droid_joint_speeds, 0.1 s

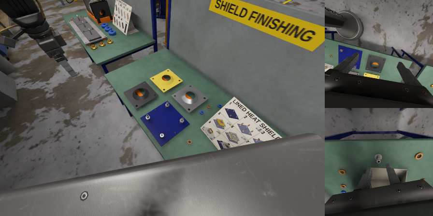R joints 99 136 -133 90 -52 6 5, -21 -649 95, 16 13 -98, -64 77 0, 40. L joints 129 26 -133 87 -70 36 84, 577 302 463, 0 0 -100, 86 50 0, 110. Torso joints 941. Base. Head -10 58. Camera 118 -12 773, 52 -9 -85, -17 -98 0

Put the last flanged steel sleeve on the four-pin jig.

[0.19, -0.02, -0.22, -0.13, 0.08, -0.06, -0.06, 0.64, 0.00, 0.00, 0.00, 0.01, 0.00, 0.00, 0.00, 0.00, -0.001, 0.000, 0.000, 0.00, 0.00, 0.00]
